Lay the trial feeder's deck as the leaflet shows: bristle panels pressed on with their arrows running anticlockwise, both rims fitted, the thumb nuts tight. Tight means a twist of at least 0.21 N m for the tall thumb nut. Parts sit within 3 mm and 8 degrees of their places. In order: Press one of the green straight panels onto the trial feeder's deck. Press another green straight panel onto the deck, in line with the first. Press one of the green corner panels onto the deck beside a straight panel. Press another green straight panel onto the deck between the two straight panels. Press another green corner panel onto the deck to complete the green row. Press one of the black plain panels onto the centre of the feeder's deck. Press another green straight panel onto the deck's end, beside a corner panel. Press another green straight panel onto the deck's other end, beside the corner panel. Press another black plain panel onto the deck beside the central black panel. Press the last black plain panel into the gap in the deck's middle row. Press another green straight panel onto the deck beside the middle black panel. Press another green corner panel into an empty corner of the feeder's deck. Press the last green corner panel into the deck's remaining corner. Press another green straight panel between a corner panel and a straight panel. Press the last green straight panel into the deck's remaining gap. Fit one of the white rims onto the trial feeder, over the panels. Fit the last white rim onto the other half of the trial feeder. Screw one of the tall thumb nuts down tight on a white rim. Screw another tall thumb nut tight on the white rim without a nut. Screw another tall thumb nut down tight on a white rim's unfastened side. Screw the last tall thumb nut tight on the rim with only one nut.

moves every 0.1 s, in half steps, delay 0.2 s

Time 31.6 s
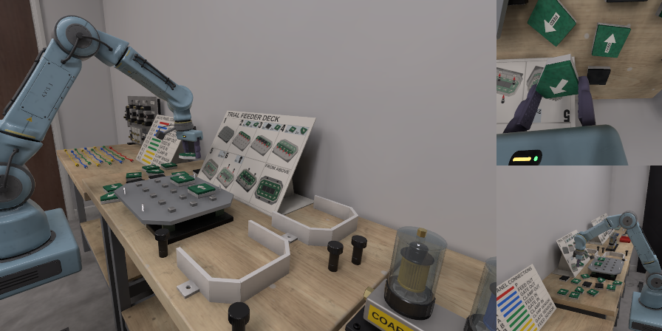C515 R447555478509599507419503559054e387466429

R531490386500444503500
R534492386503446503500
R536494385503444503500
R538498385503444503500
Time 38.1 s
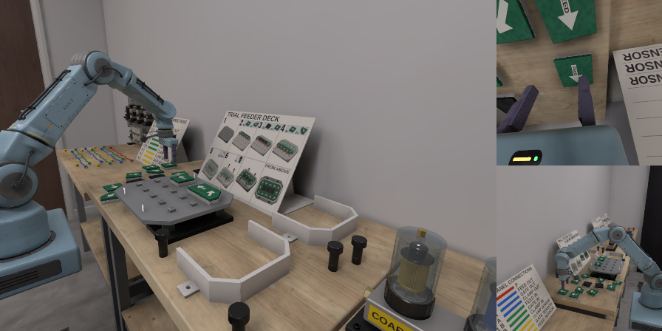C515 R410570528500600500432500574063e378482461

hold
hold
R500500500
R500506500
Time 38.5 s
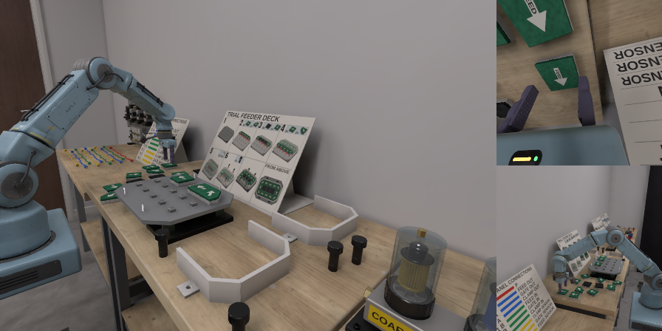C515 R409571531500600500436501577063e377486465

R501522499501500501500
R501532499
R501530499
R500520500
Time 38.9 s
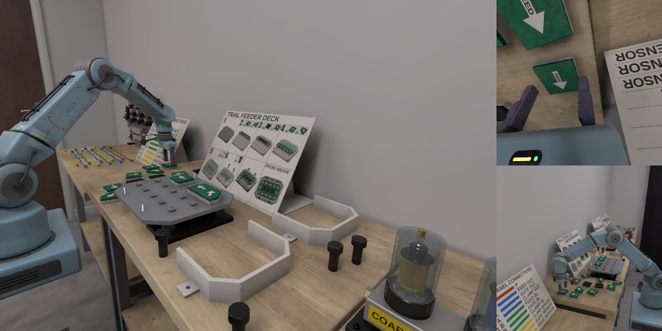C515 R409576531500600500436500577063e378487466

R500510500500502500500
R500502500500502500460
R501500499500500500460
R501500499500500500460
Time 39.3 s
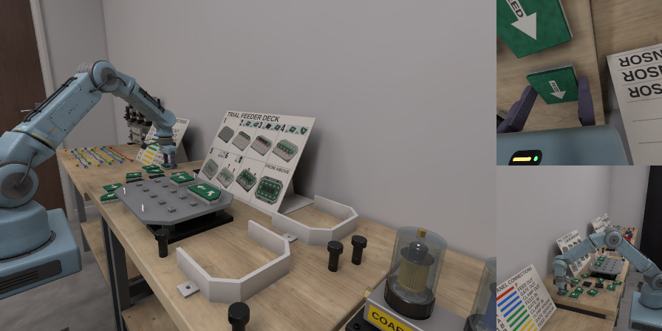C515 R409578531500600500437500577063e378488467

R501500499500500500490
R501500499500500500490
R500500500500500500490
R500500500
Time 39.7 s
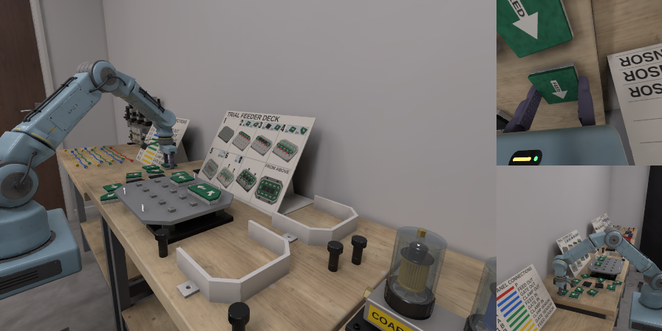C515 R409578531500600500437500577054e378488467

hold
hold
R503478494500498500500
R506452483500492500500
R519434454500482500500
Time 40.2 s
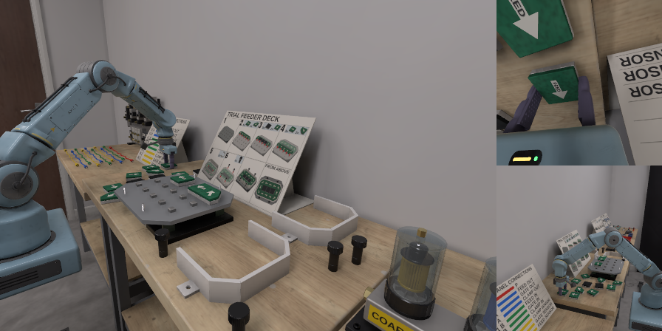C515 R409578531500600500436500577054e378488467

R532430424500470500500
R541438404499462501500
R544452396499458501500
R545464392500456500500
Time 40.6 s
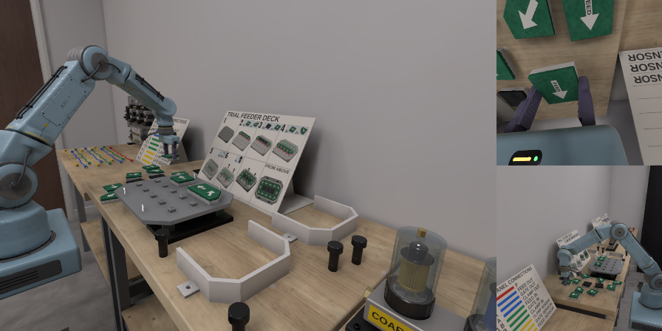C515 R414564518500600500424500565054e379479456

R544468390500456500500
R545474389500456500500
R547478390500456500500
R547482390497456500500
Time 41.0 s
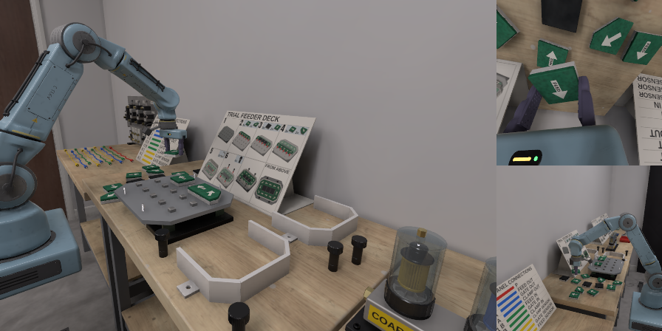C515 R424556494500600500407500537054e382468438

R547484388497454500500
R545488389500454500500
R547492388500454500500
R547494388500454500500
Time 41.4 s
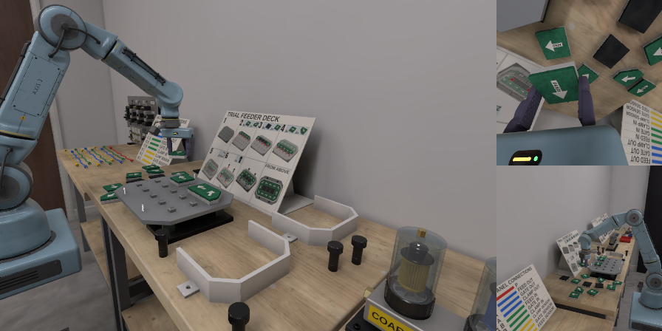C515 R435552470500600499400500503054e382463424

R548496386500454500500
R547500388500456500500
R547504388499454499500
R545510392499454499500
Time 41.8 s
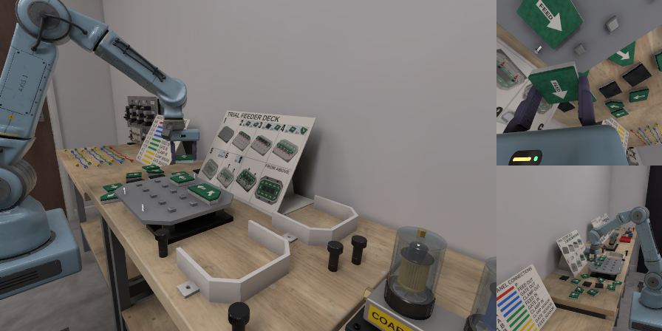C515 R447552442501600499406500465054e383460410

R544516396500458500500
R535524418500468500500e526508483
R521526449500480500500
R507516479499490499500
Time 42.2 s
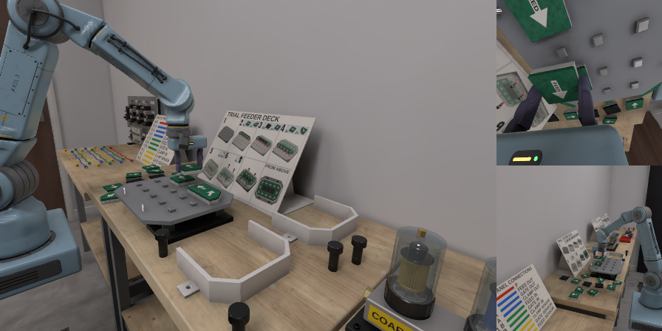C515 R455554421501600499420500440054e387461404

R503506492
R500498500500498500500
hold
hold
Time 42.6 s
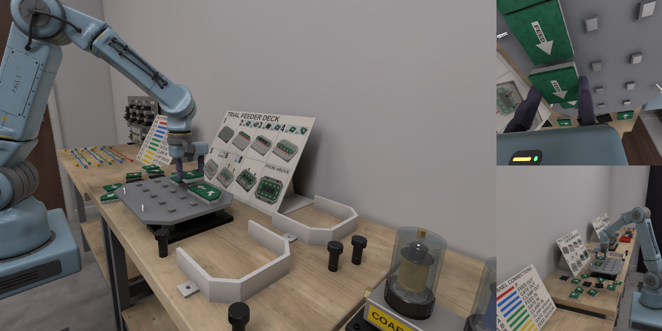C515 R457557417502600499424500435054e390462403

R501506501
R503512503
R501516501
R500518500
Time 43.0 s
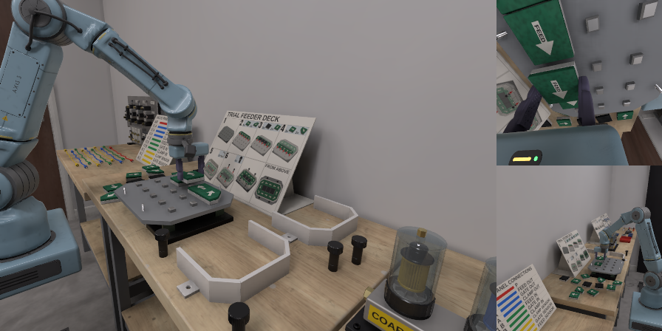C515 R457558417501600499424500434054e390462403

R500522500
R500524500
R499528501
R500536500
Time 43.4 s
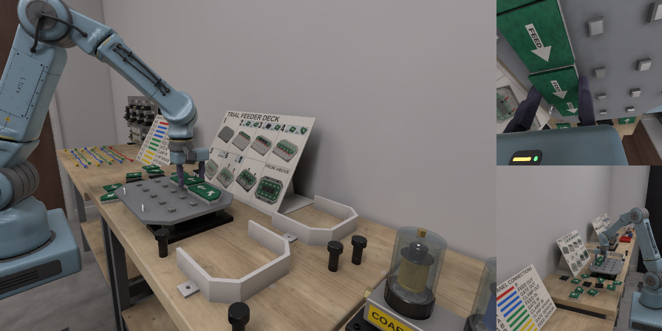C515 R457562417501600499424500434054e392463404

R500528500
R500524500
R500510500
R500496500499500504500
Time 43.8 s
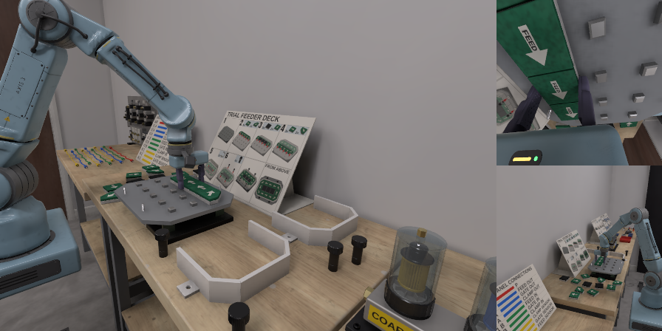C515 R457564417503600500425502434054e394463404

R500492500
hold
hold
R500492500499500501510
R500492500499500501506
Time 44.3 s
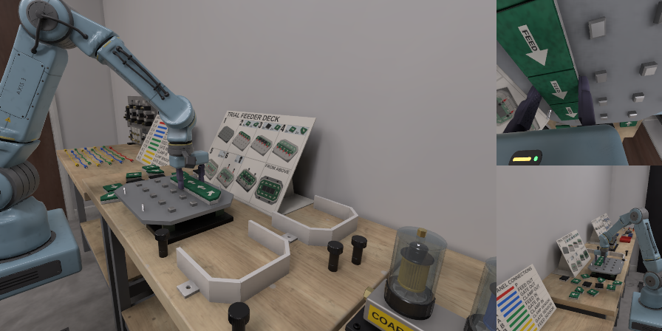C515 R457564417502600500425502434054e393463403

hold
hold
R500498500
R500494500
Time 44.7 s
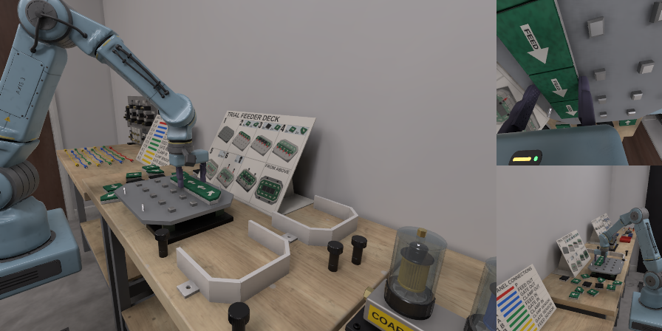C515 R457563417502600499425501434060e393463403

R496482501
R491466506499502501500
R473456521497506500500
R446456542496510499500
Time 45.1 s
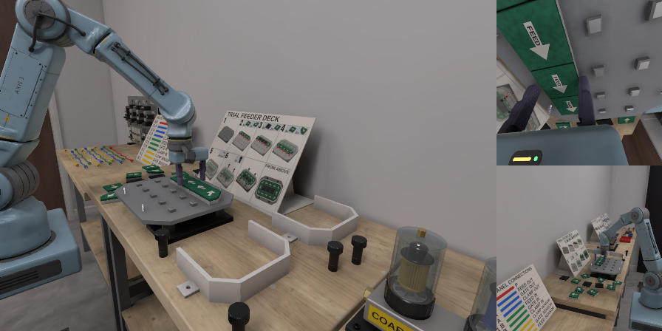C515 R456560417502600499424501434060e392462403

R421464557493514498503
R413480565492516497500
R413496565492516497500
R410508565492518497500
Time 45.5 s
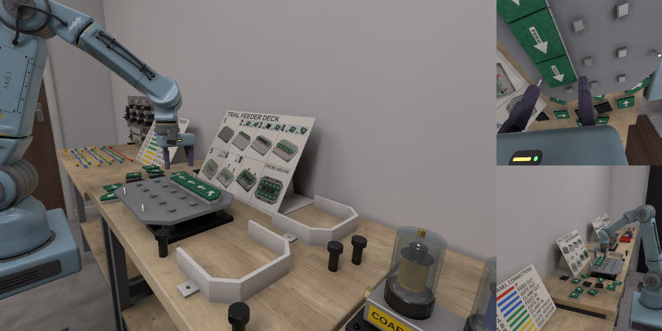C515 R443552427503600495419499441063e379458405

R410520562490518496500
R410530560490518496500
R423548547492520494500
R440570530492518494500
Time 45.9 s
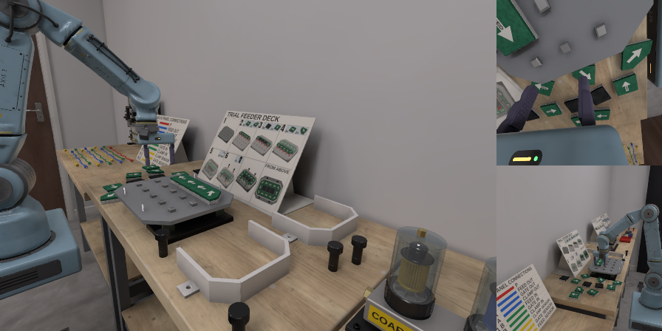C515 R421556443505599487411498454063e368456408

R463572511494514497500
R492556491499508499500
R507534485
R507514490
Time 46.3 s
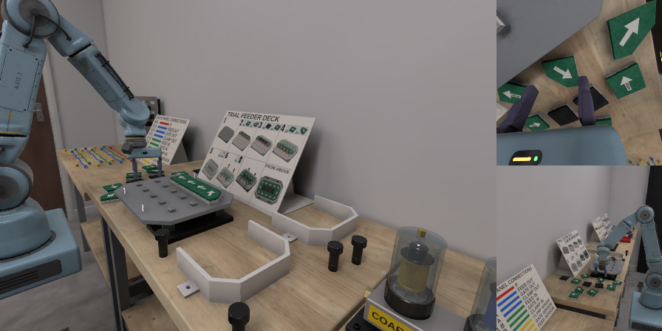C515 R412568446506598482407499464063e372458414

hold
hold
hold
R501518501499500499500
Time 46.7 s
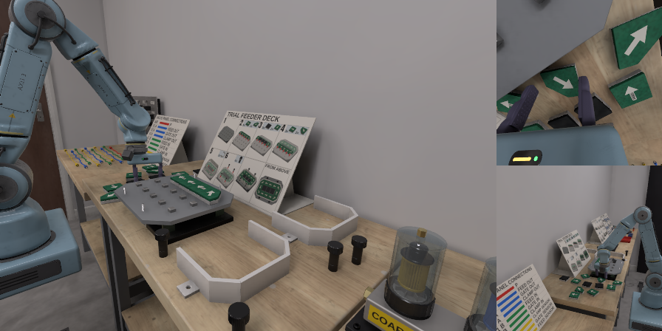C515 R413571445506598482407500464063e375459416

R504534501
R504534501
R500524500
R499514499
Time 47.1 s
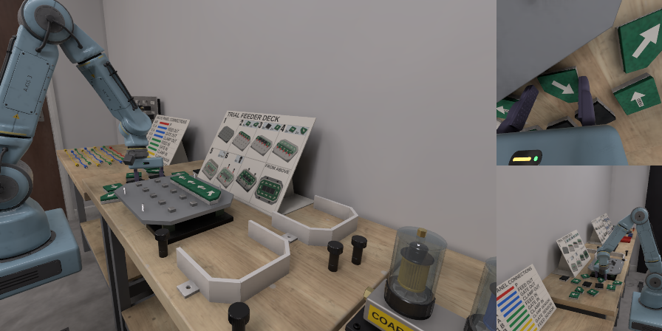C515 R414576445507598482407500464063e377460418

R500504500500500500460
R501500501500500500460
R503500503500500500460
R503500500500500500490
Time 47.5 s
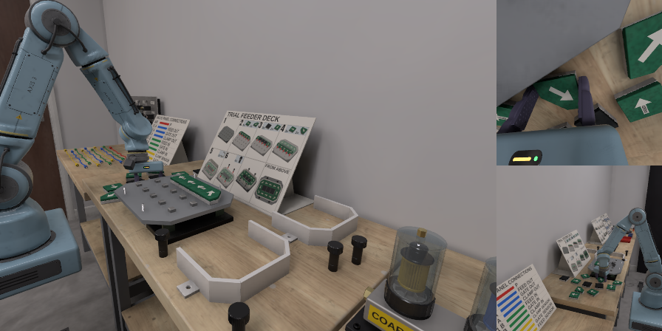C515 R414578445507598482407500464056e380461421

R501500499500500500490
R500500500500500500490
hold
hold
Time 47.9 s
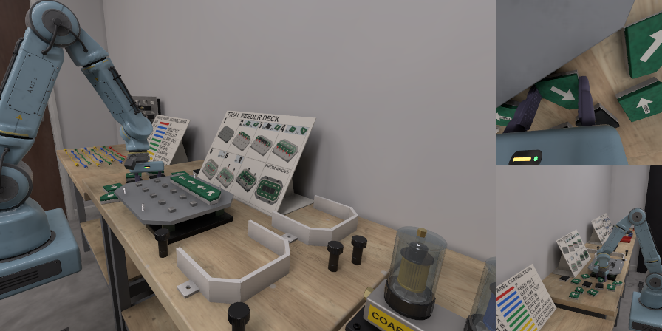C515 R414578445507598482407500464054e380461421

hold
R500478500
R500450500
R497416503500498500500
R504398507500494500500
R537410495500482500500
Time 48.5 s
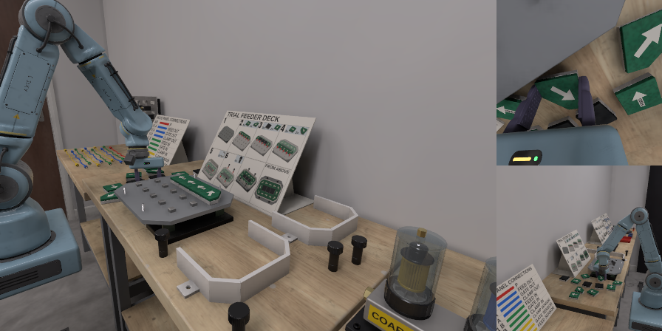C515 R414573445507598482407500464054e377459417

R577438478499470501500
R602470465499464501500
R604496458499464501500
R580516464500472500500
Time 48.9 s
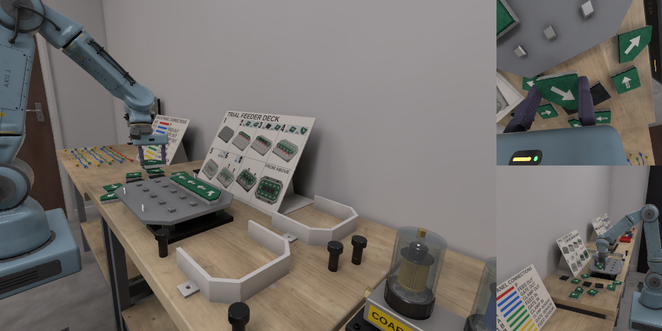C515 R422555444509598483412500452054e369456409

R550522477500482500500
R524514488
R509506497499498499500
R500500500
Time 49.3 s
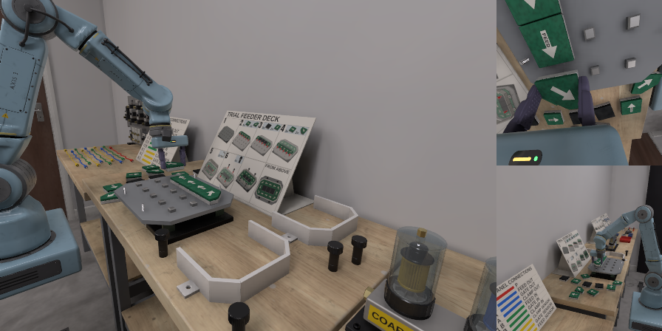C515 R440556436512598484424499435054e378458410

hold
hold
R499506501
R497512503
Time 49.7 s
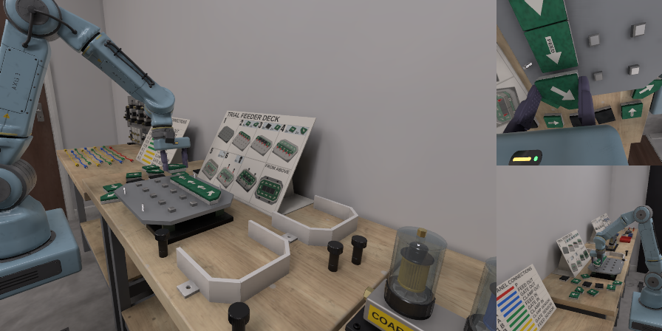C515 R441557436513598484425499434054e379459410

R499516501
R500520500
R500522500
R500524500
